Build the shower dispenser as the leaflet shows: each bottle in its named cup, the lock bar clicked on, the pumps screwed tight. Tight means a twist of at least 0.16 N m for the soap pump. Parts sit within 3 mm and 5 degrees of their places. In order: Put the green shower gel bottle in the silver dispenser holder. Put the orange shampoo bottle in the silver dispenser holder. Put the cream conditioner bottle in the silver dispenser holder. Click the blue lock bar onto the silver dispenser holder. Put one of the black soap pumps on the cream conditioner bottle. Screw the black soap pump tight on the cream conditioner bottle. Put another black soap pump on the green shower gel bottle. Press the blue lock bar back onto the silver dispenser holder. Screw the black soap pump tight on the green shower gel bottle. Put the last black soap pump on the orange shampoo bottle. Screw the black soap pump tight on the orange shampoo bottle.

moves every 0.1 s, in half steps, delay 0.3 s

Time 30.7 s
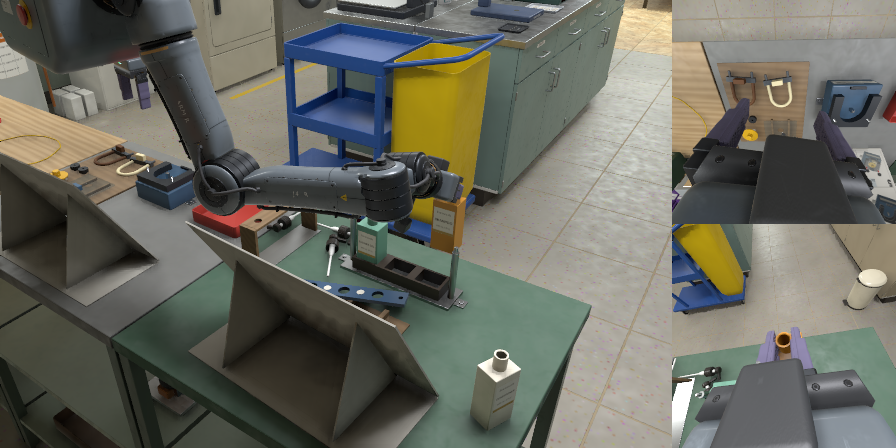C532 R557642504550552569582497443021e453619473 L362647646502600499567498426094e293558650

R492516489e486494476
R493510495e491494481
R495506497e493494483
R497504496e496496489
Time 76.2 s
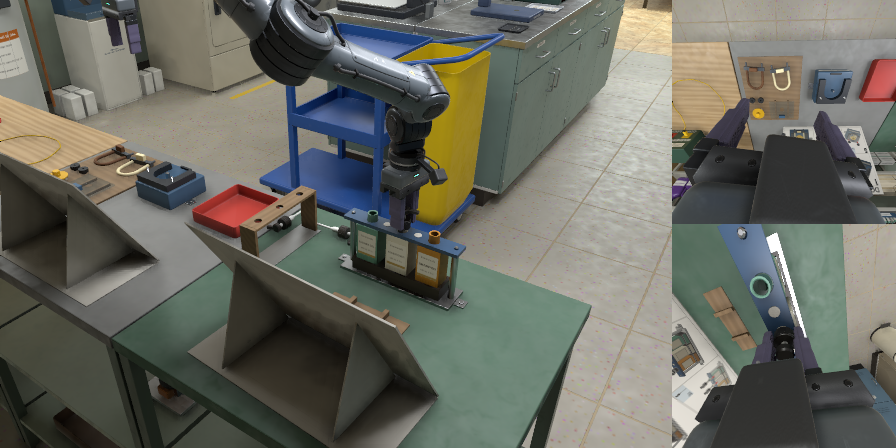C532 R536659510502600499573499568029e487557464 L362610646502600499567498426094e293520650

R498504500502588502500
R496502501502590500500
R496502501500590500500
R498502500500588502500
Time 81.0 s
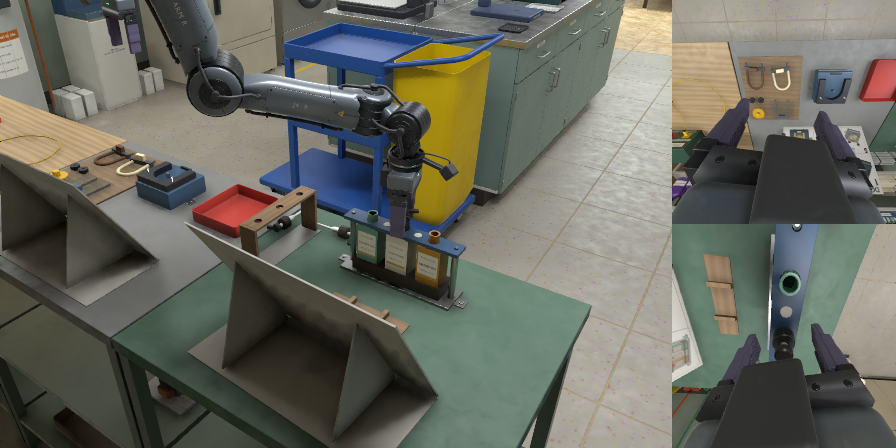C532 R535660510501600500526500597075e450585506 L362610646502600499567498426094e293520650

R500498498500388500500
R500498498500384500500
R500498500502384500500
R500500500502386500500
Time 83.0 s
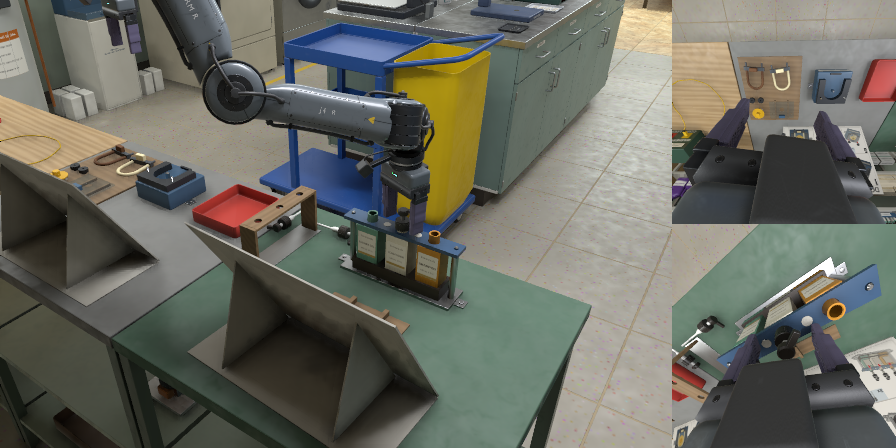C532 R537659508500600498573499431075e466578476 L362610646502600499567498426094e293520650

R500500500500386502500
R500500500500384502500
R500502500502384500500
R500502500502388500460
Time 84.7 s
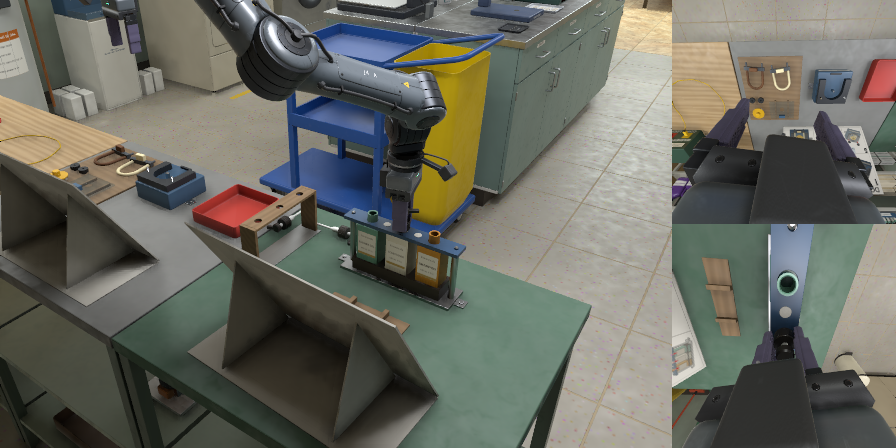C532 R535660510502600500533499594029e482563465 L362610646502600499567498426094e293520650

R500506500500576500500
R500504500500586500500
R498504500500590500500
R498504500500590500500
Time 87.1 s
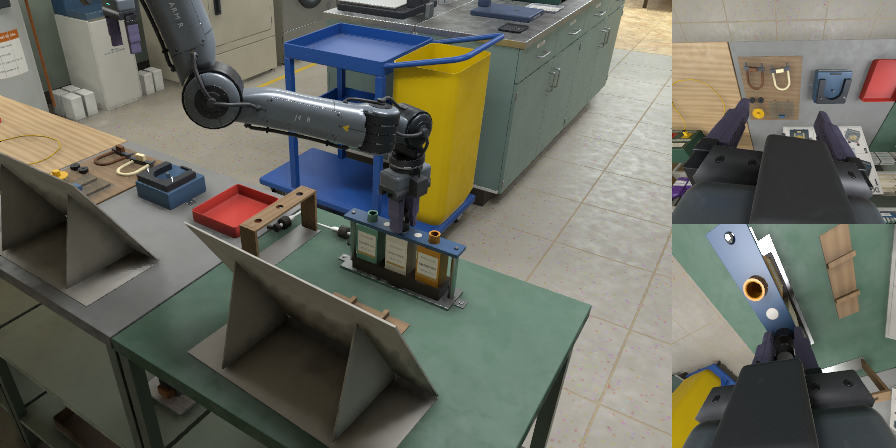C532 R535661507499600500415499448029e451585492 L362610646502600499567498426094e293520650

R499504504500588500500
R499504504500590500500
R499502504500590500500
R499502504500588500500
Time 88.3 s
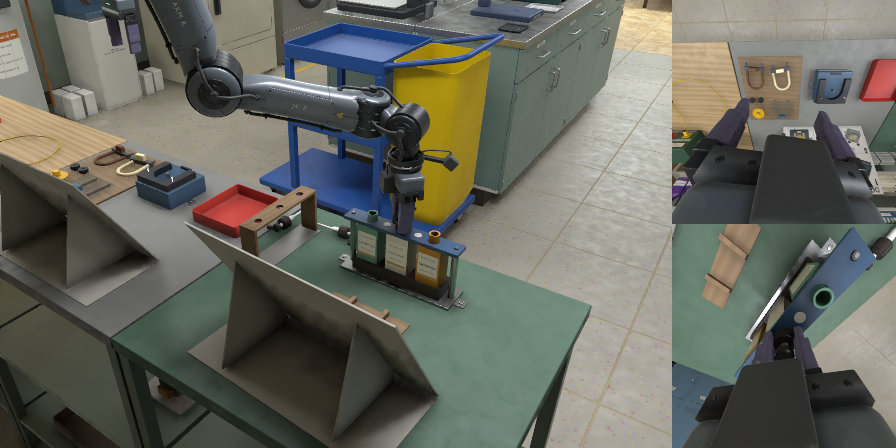C532 R535661509501600501490500600029e450585507 L362610646502600499567498426094e293520650

R500502502500536500500
R500502502500526500500
R500502502502514500500
hold
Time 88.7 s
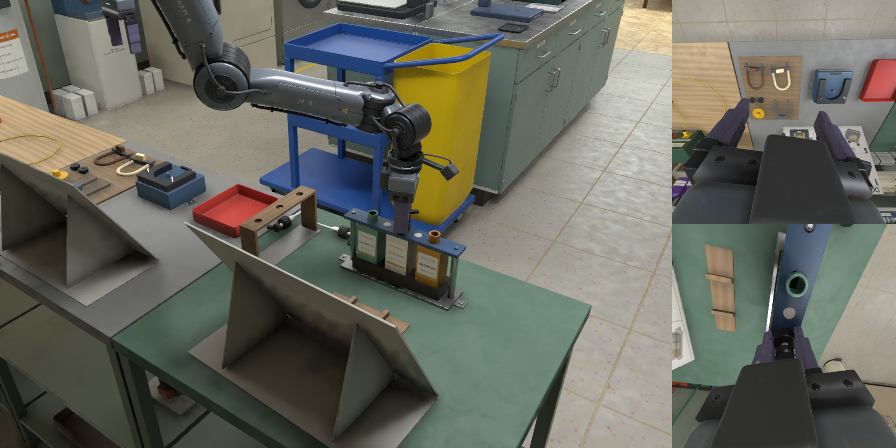C532 R535661510501600500526500596029e453584511 L362610646502600499567498426094e293520650

R500502502500502500500
hold
hold
R500500500500500500500
hold
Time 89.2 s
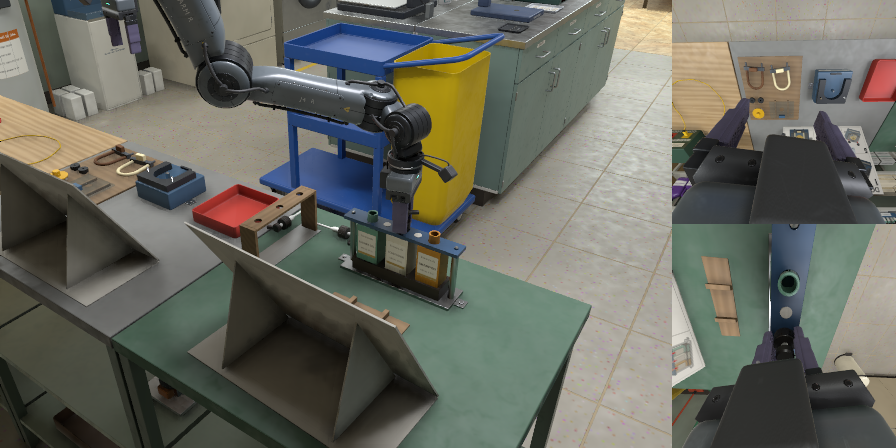C532 R535661510502600500532500595029e453583512 L362610646502600499567498426094e293520650

hold
hold
R500500500500500500517
hold
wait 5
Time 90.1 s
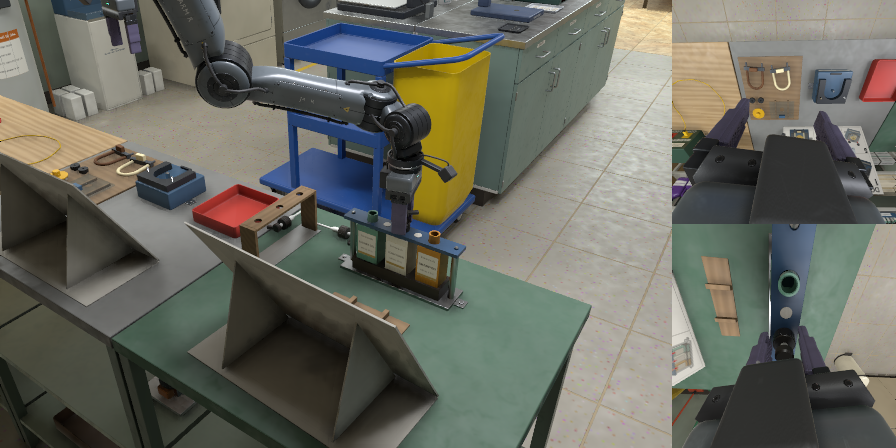C532 R535661510502600500532500595046e453583512 L362609646502600499567498426094e293520650

hold
R500484502
R502466502e506498497
R502452498e513498492
R500444500500496502504e512502474
R494444509500474502500e501508447
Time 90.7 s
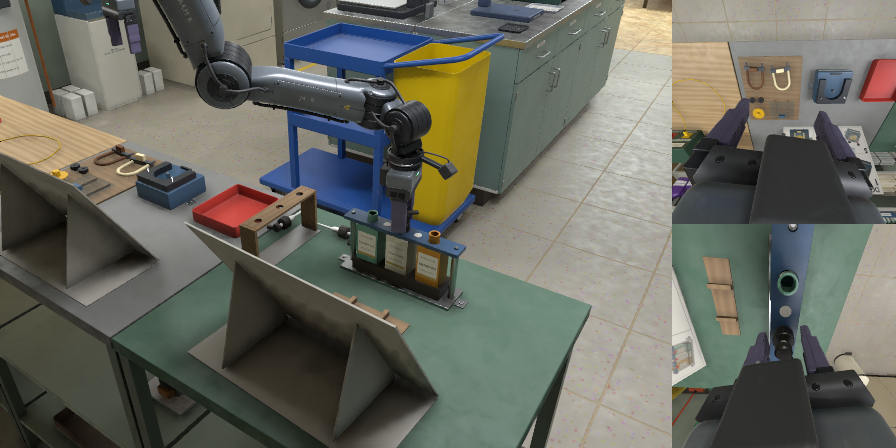C532 R535657510502600500532500595046e453583511 L362609646502600499567498426094e293520650

R485450519502446502500
R477470529503422504500
R475488533503406504500
R476498535505400503500
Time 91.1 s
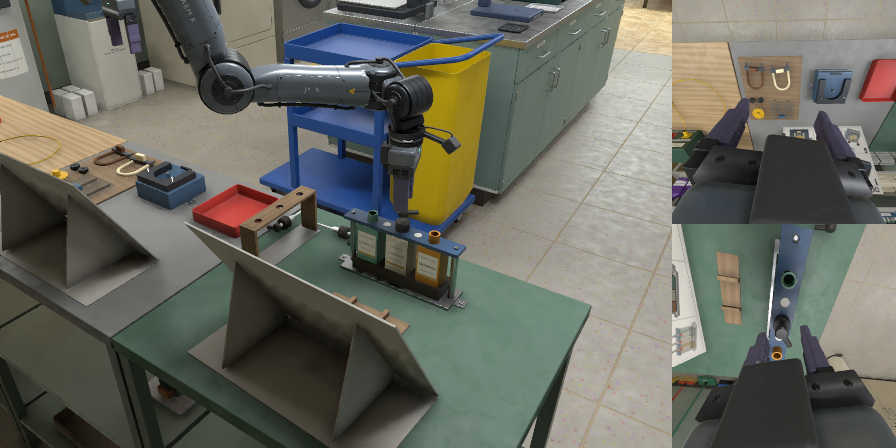C532 R534645512501600501512499599050e453585502 L362610646502600499567498426094e293520650

R477502532507400503500
R477506531507400503500
R477510529506400501500
R481510528508400499500
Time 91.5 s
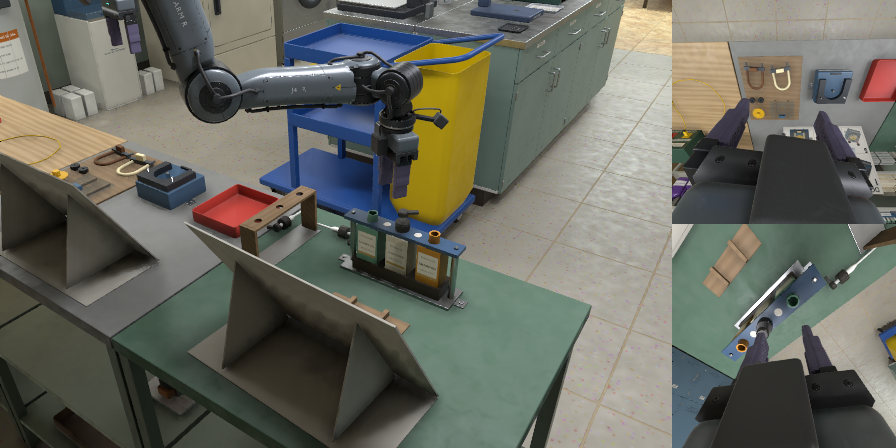C532 R529644518498600503449497586050e449586499 L362610646502600499567498426094e293520650

R483510528508400501500
R482512526508402501500
R482514526510402498500
R482516526510400498500
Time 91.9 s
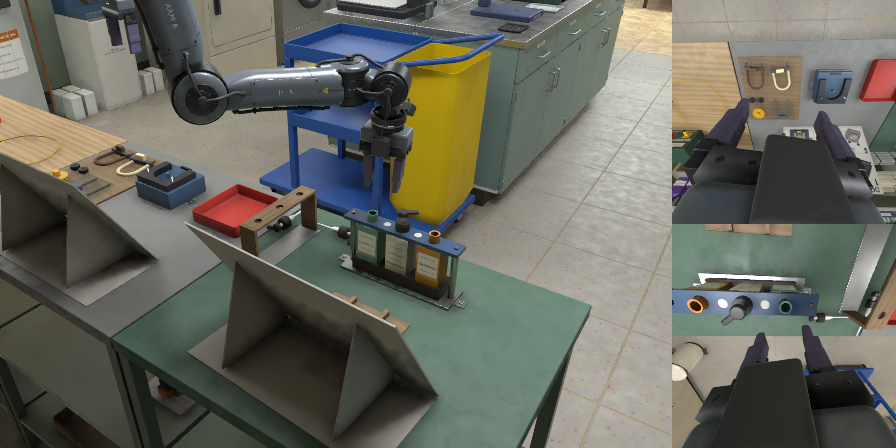C532 R523646524494600505402493516050e442587501 L362610646502600499567498426094e293520650

R482516526510400498500
R482516526512402498500
R480516526512402498500
R482516526512400498500
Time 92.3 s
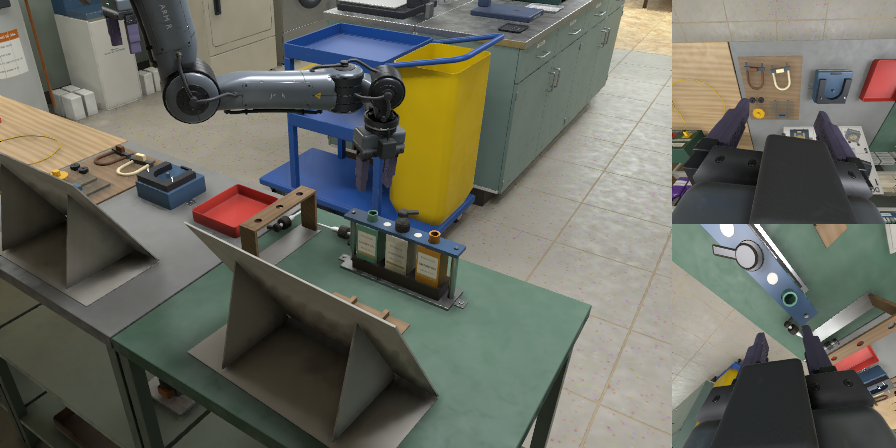C532 R521649528491599506413495450050e439587503 L362610646502600499567498426094e293520650

R484518525512400498500
R484520525513402496500
R484520523515402495500
R483520521515402495500
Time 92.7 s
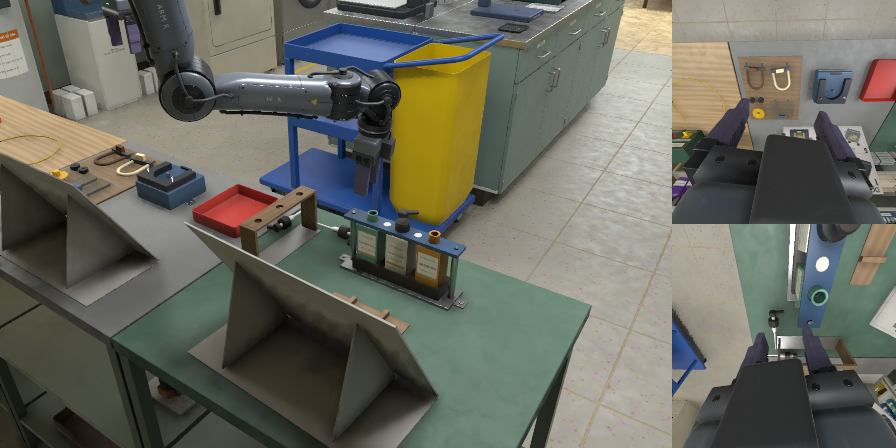C532 R517653534488599506473503404050e437587506 L362610646502600499567498426094e293520650

R487522521515402495500
R487522521515402495500e530498495
R487522521515402495500
R487526519517402495500
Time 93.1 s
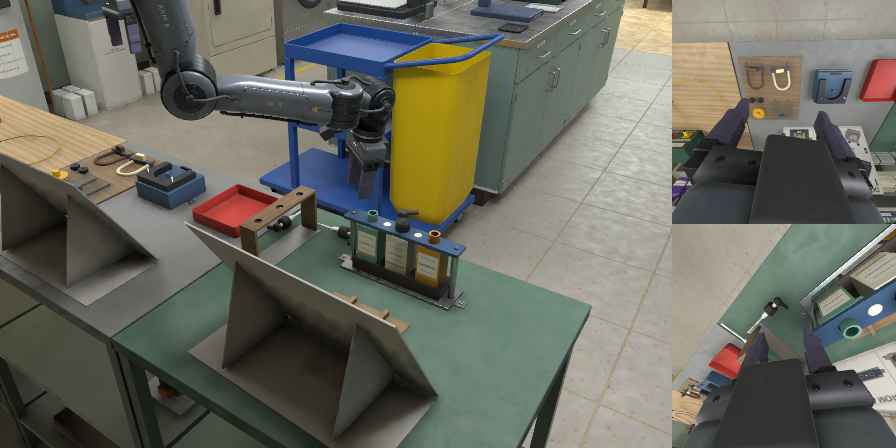C532 R515657539487599508547513413050e438587507 L362610646502600499567498426094e293520650

R487528519517402495500
R489526516519402493500
R489526516519404493500
R486528515519404493500
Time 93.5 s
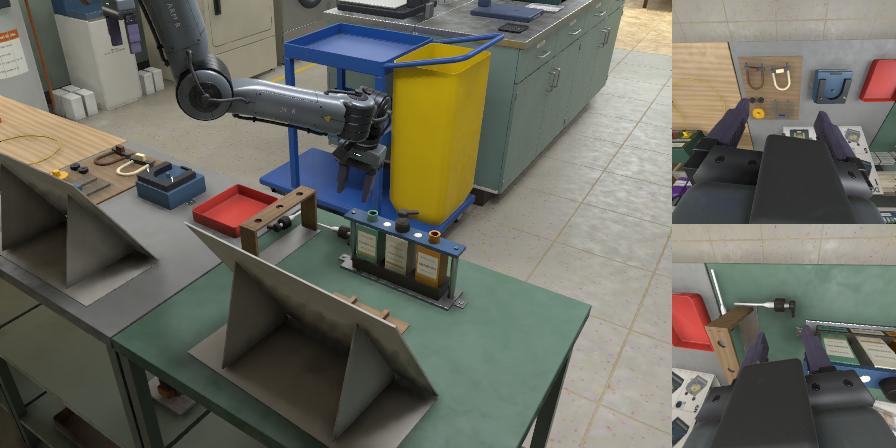C532 R512663545485598509594517472050e445586504 L362609646502600499567498426094e293520650

R488530514521406492500
R492534512519416495500
R494536509515432495500
R495532507511452496500
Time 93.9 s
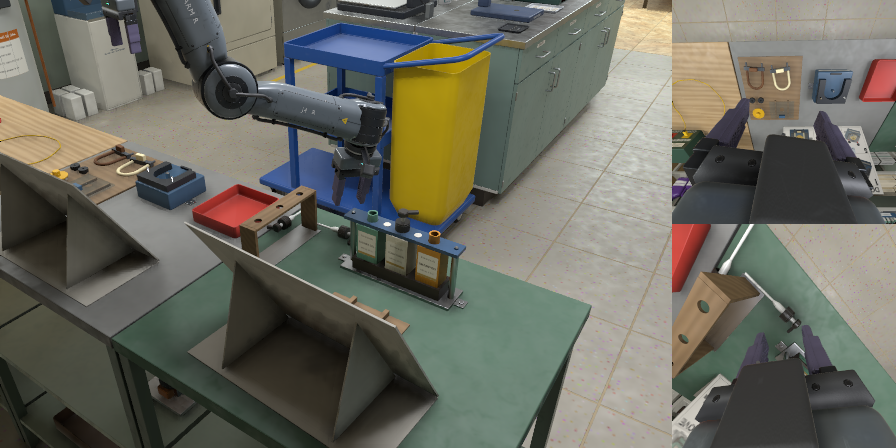C532 R509669549484598511588510546050e455584498 L362609646502600499567498426094e293520650

R493528505508470497500
R497522505504484497500
R498516502502492500500
R500510500
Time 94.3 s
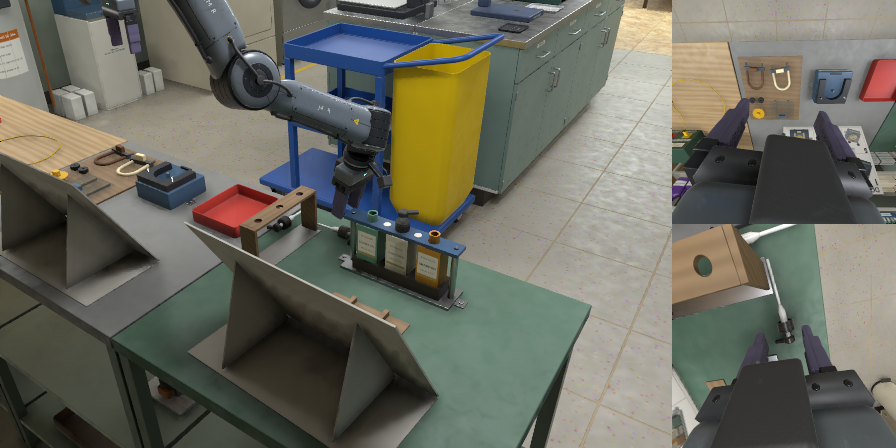C532 R507677551482597513556500583050e465581496 L362610646502600499567498426094e293520650

hold
R500502500
hold
hold
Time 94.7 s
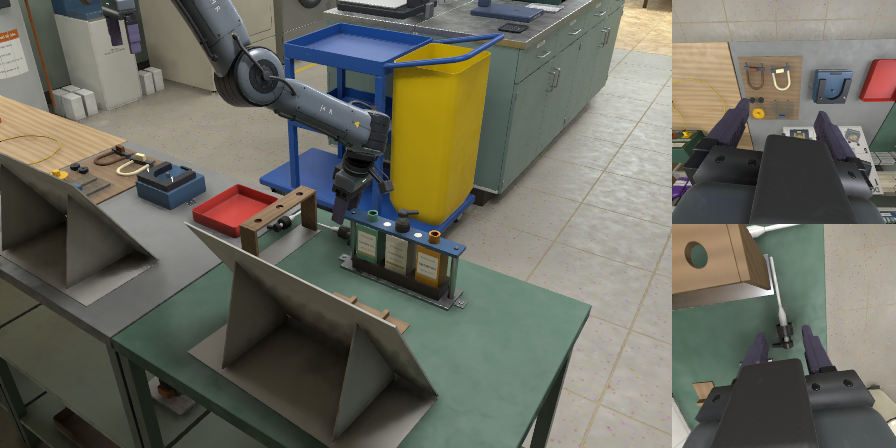C532 R506680552481597513553499585050e466580497 L362610646502600499567498426094e293520650

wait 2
R502508500494500489500
R502516500486500478500
R498530500483500473500
R500542502483500471500
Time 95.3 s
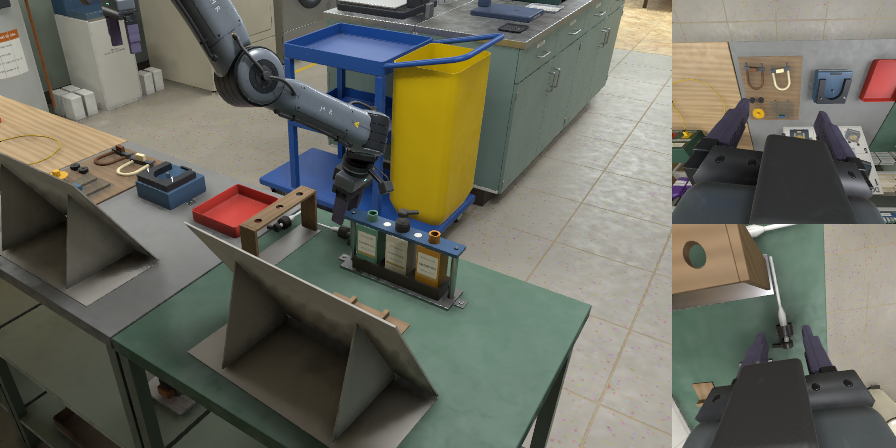C532 R507681552485598511553499585050e465581496 L362610646502600499567498426094e293520650

R500548500488500480500
R500546500497500492460
R504532499500500498460
R502518500500498498460
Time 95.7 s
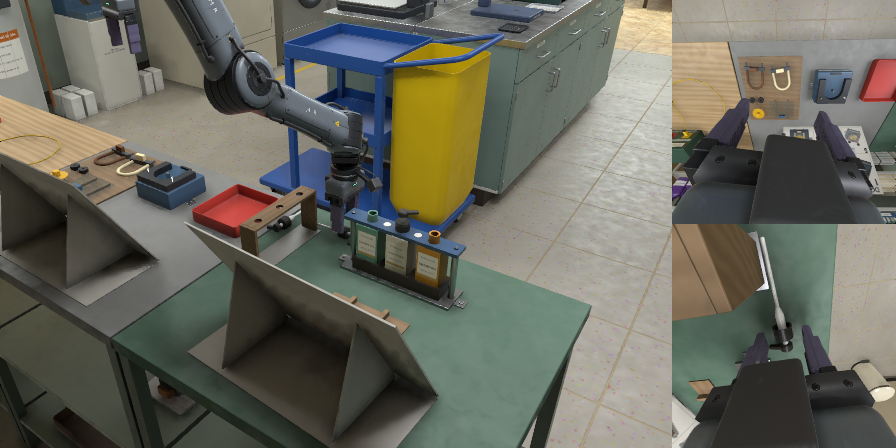C532 R506688552502600499553500585050e462582495 L362610646502600499567498426094e293520650

R500510500
R500504500500500500460
R500500500
hold
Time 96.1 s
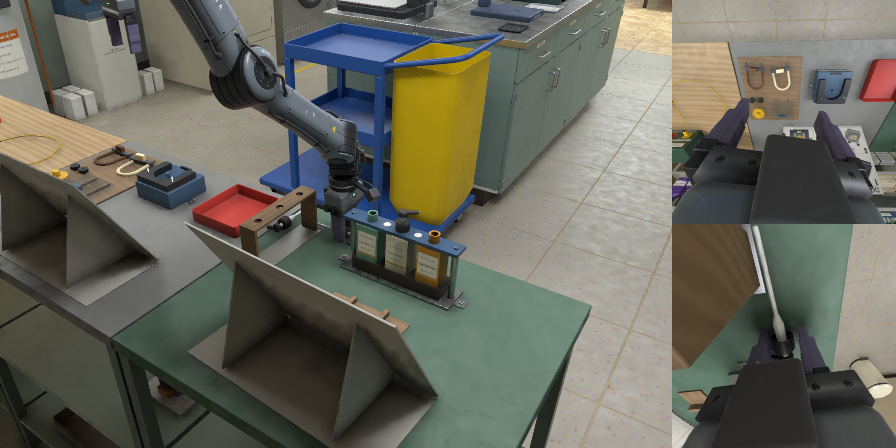C532 R507694552504600499552499585029e464581500 L362610646502600499567498426094e293520650

hold
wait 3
R502488502
R505472507
R513462516e495502493
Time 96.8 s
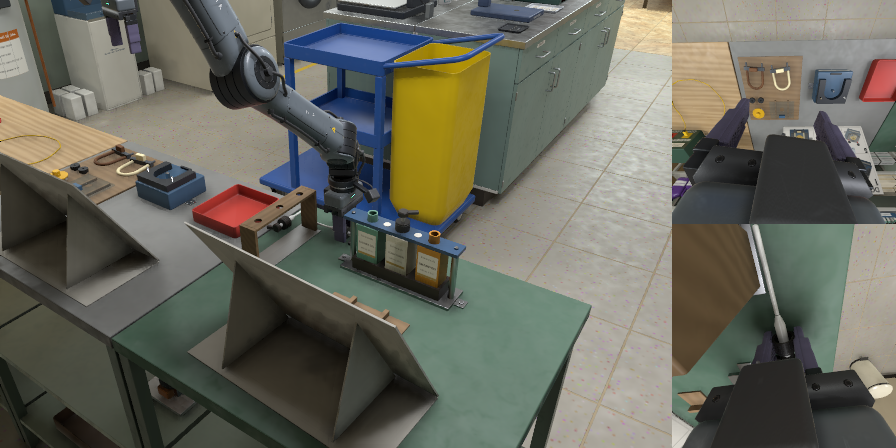C532 R507694552504600499552499585029e464581500 L362610646502600499567498426094e293520650

R519452525
R515426518
R514400501502498500500
R516394485515480493500
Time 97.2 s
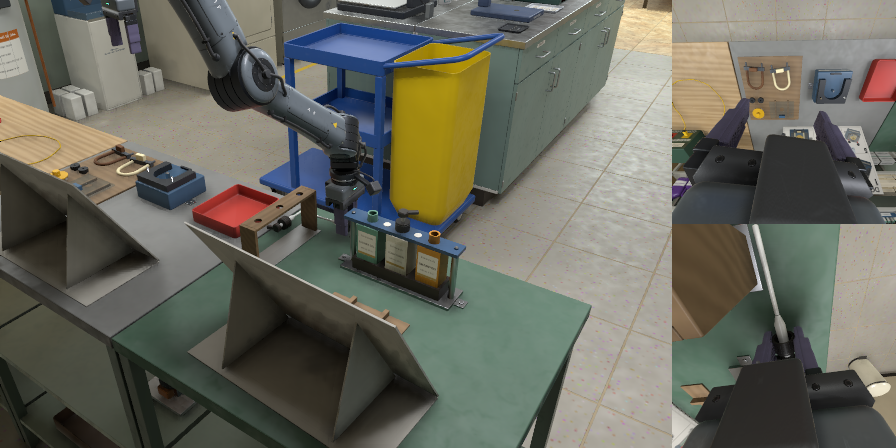C532 R509688554504600499552499585029e463581498 L362609646502600499567498426094e293520650

R517396481530460486500e475500405
R516410477542444476500e478486376
R515422479549434465500e486464356
R510428478549430455500e484448355
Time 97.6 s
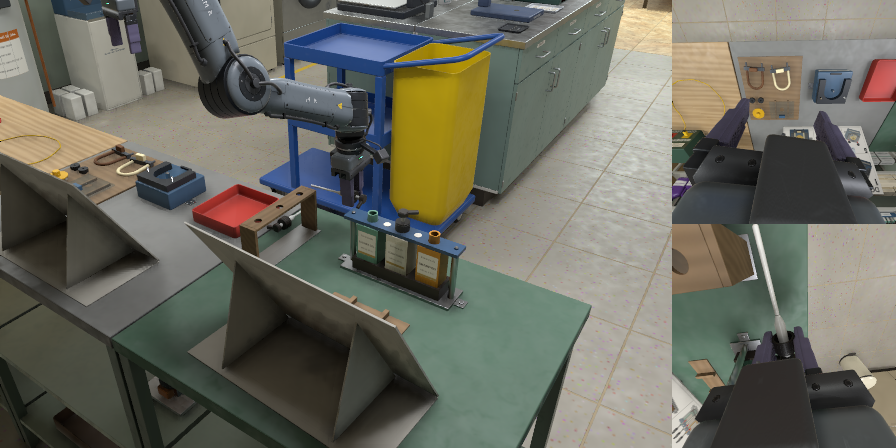C532 R512666554508599508543490590029e458582483 L362609646502600499567498426094e293520650

R512430476549432446500e476442368
R515432471548438439500e470442390
R518432464545444433500e468446412
R517436460543450425500e468456435
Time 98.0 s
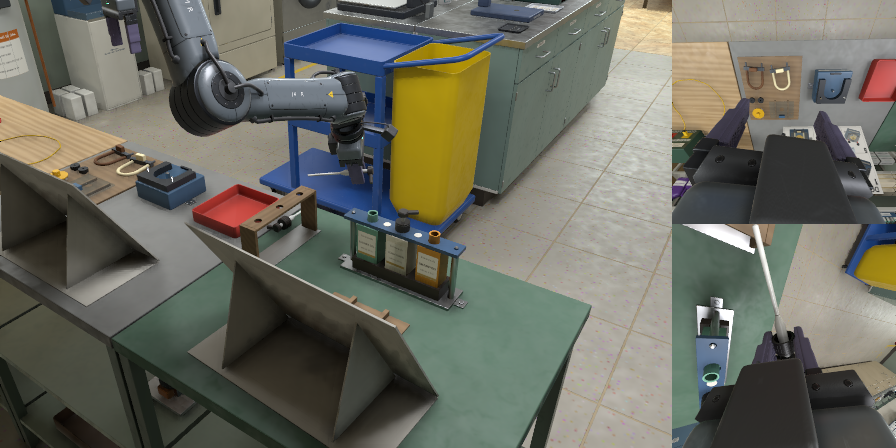C532 R514649548521586547488454588029e454572453 L362609646503600499567498426094e293520650

R516438454542458419500e473468452
R517444446540466416500e478480469
R518450440538474416500
R514462441532484427500
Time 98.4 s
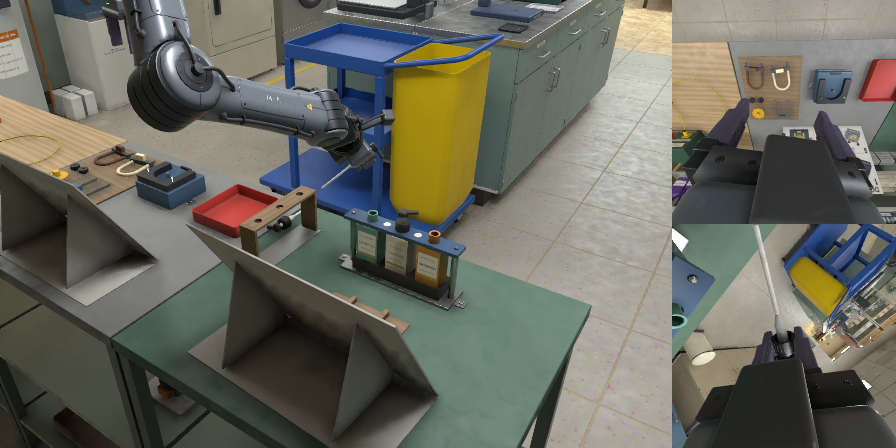C532 R516636541530555578437450560029e449564440 L362610646503600499567498426094e293520650

R508476444524492443500
R506492456516498463500
R505504471509500480500
R503510483504500491500
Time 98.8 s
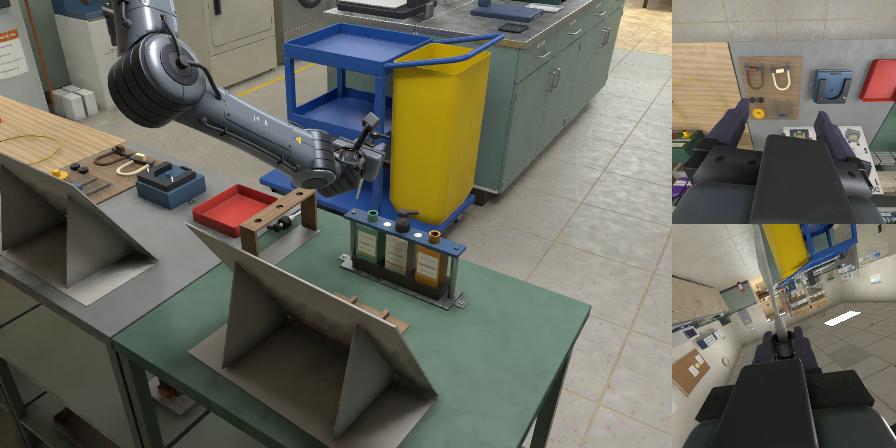C532 R520627528533513593407486535029e446561436 L362610646502600499567498426094e293520650

R501510492501500496500
R500508498
R502506500
hold
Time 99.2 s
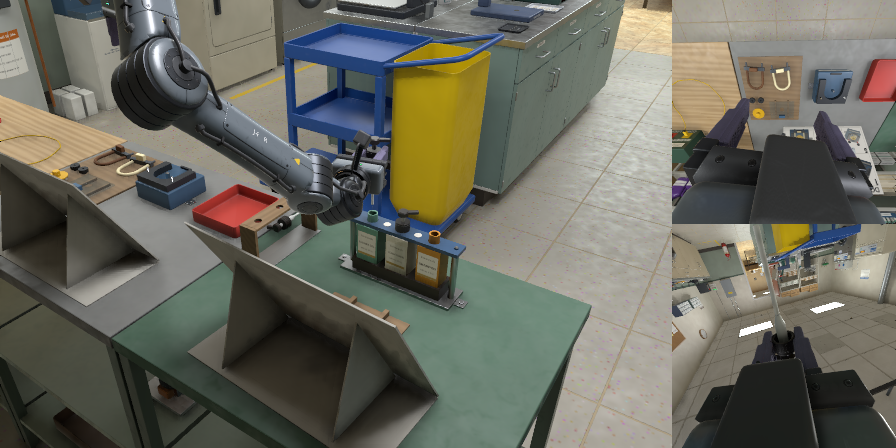C532 R520627521533499594406501533029e447563438 L362610646502600499567498426094e293520650

hold
hold
hold
hold
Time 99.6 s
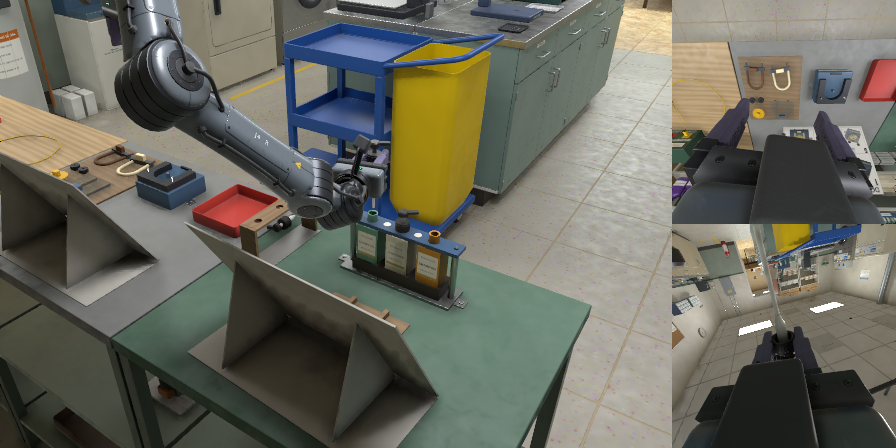C532 R521628521533499594406502534029e447564439 L362610646502600499567498426094e293520650

R498506500502500500500
R498514500504500499500
R498524500
R500530500
R500542500
R500554502
